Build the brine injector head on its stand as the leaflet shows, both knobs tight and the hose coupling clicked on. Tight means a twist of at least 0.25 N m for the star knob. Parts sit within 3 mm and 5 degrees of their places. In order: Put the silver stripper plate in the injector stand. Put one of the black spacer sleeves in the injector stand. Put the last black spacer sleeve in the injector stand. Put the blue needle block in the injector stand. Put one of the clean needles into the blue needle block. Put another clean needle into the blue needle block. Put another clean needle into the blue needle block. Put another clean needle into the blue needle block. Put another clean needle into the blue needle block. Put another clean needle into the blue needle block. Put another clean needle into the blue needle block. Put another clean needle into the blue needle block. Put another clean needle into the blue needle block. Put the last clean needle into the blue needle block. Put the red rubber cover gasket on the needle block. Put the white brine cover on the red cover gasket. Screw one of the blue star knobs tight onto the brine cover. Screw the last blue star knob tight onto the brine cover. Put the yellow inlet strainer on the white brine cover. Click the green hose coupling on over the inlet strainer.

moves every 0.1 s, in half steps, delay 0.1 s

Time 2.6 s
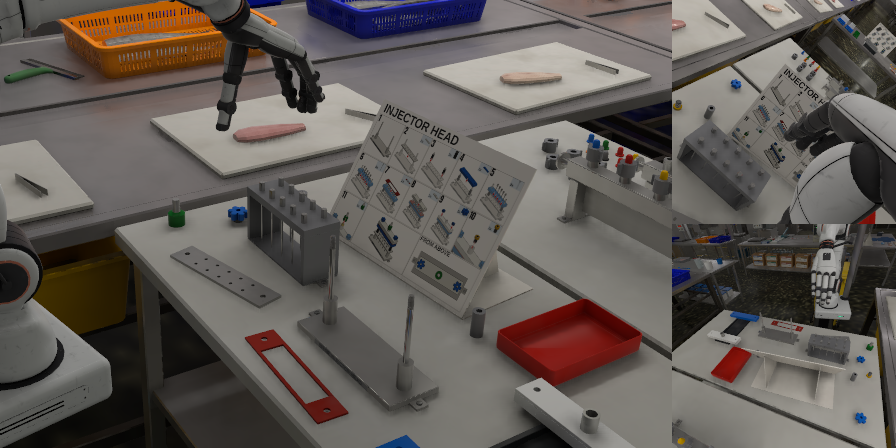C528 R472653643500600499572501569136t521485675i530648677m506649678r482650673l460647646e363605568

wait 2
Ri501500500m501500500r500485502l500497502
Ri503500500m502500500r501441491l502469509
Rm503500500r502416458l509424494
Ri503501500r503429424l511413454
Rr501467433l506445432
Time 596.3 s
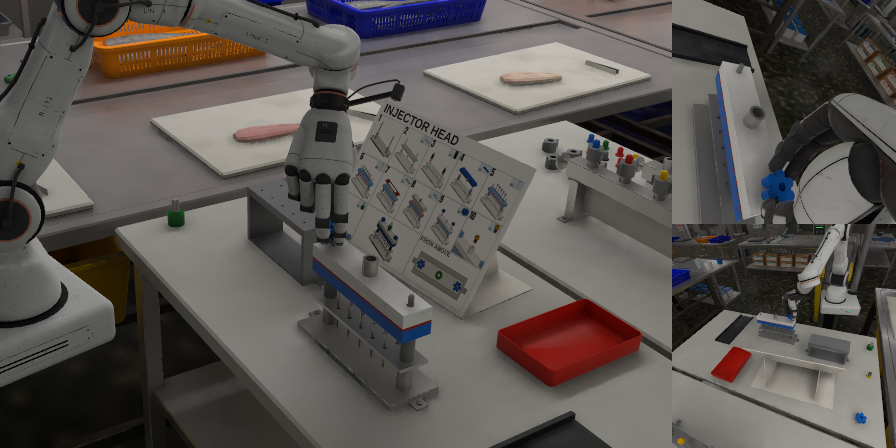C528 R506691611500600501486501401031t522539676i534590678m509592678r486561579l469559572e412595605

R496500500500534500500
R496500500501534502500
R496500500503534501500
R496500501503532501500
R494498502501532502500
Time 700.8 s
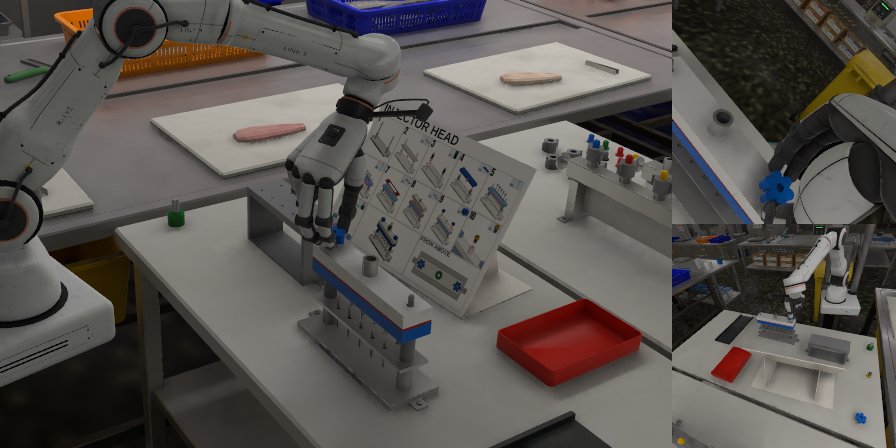C528 R506693611500600501438501422032t521537676i534589678m509590677r486561579l469559572e426603607

R499498498502512499500
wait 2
Rt503510498i499494498m500496498
Rt501503500i500498500m500499500
Rt500499500i500501500m500501500
Rt500498500i500501500m500501500
R499498498t500498500i500502500m500502500
Rt500498500i500502500m500502500
Rt501494500i500508500m500508500r500499502l500499502
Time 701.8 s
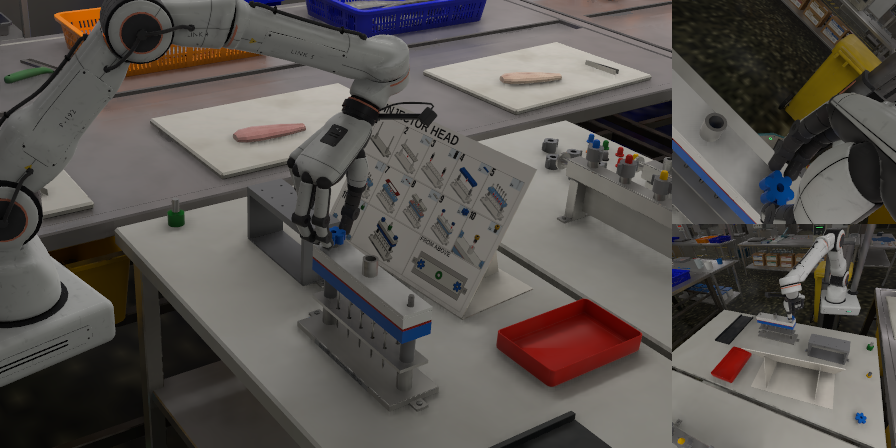C528 R506693611500600502432501427036t520534676i535592678m509593678r486561579l469559572e428605607

Rt501490500i499513500m500513500r500498506l500498505
Rt501493500i499512500m500511500r500498505l501497508
Rt500498500r500498509l500499506
Rt500501500l501499503
Rr500499507l500500502
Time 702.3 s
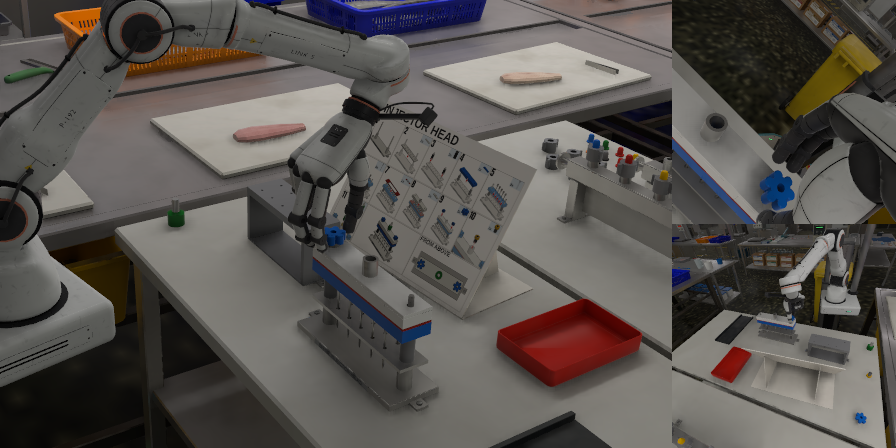C528 R506693611500600502432501427058t521526676i534605678m509606678r486558586l469556579e428605607

Rr500500503l501500502
Rr500500503l500500502
Rl500500502
Rl500500502
hold
R497498499500498500500l501499501
R497498499500492500500l501499501
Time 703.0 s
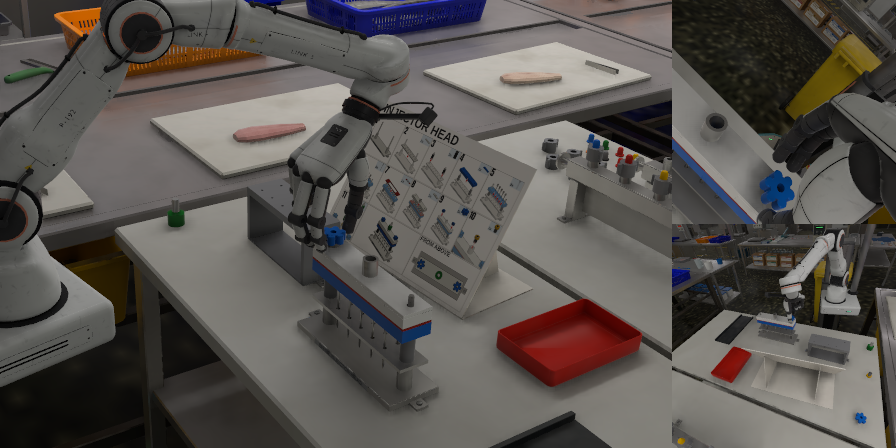C528 R506693611500600502432501427058t521527676i534606678m509606678r486557594l469556583e428605607

R500498500500486500500
R500498500500476500500
R500498500500468500500
R497498499499462498500
R496498500499464498500
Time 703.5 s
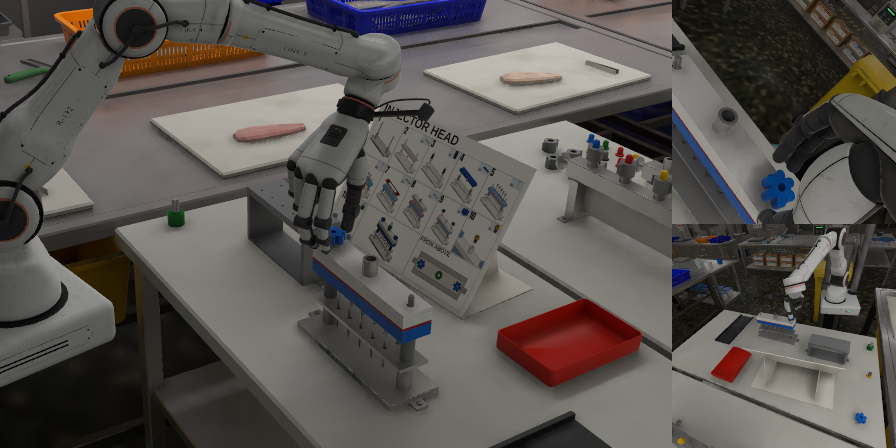C528 R506693611499600502446501416058t521527676i534606678m509606678r486557594l470555584e425603607

R496498500500464500500
R497496499500464500500
R498496501499464498500
R498498501499464498500
R500498500499464498500
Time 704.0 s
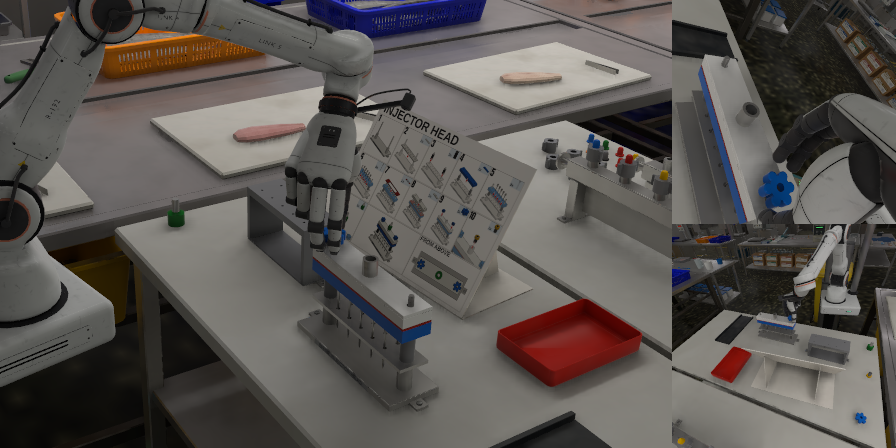C528 R506693611499600501479501402058t521527676i534606678m509606678r486557594l470555584e416597606

R499496498500464500500
R499498498500464500500
R497500499499464498500
R498498501499464498500
R498496501499464498500
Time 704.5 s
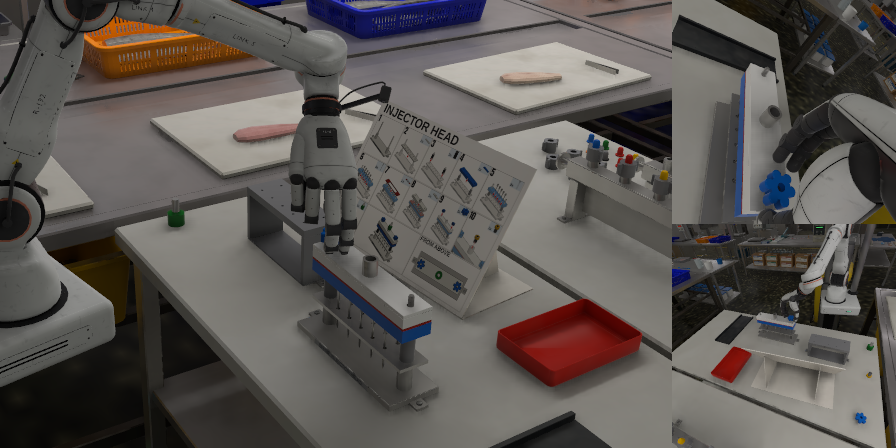C528 R506693611498600501514501401058t521527676i534606678m509606678r486557594l470555584e408592604

R497498499502464499500
R497498499502464499500
R497498499499464498500
R498498501499464498500
R498498501502464499500
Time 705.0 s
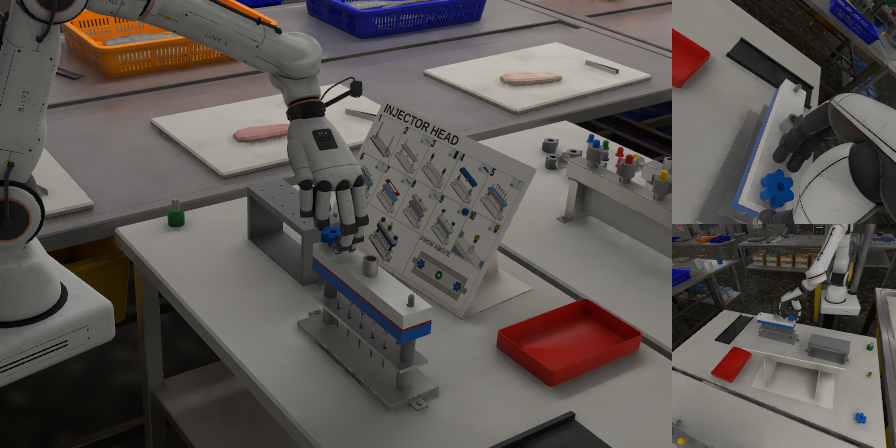C528 R505693611498600500548501412058t521527676i534606678m509606678r486557594l470555584e398589600

R497498499502466499500
R499498498499464498500
R499496498499464498500
R498496501502464499500
R498498501502466499500
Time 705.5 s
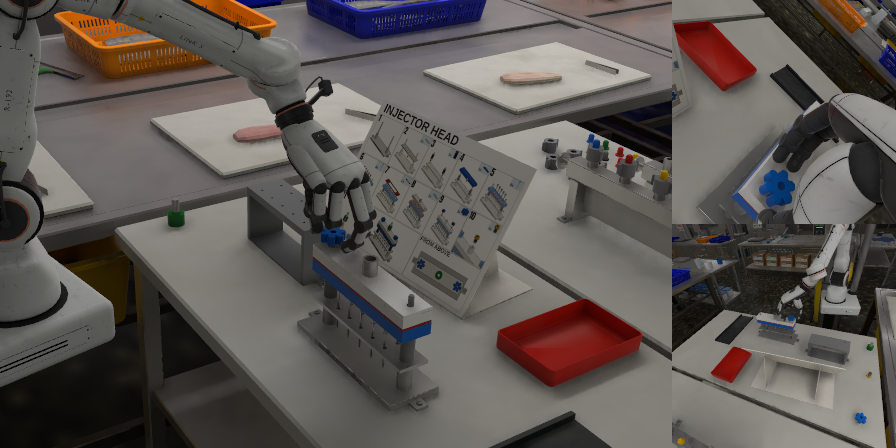C528 R505693611498600499575501434058t521527676i534606678m509606678r486557594l470555584e390586595

R499498498501464497500
R499498498501464497500
R499498498502464499500
R497498499502466499500
R497496499502464499500
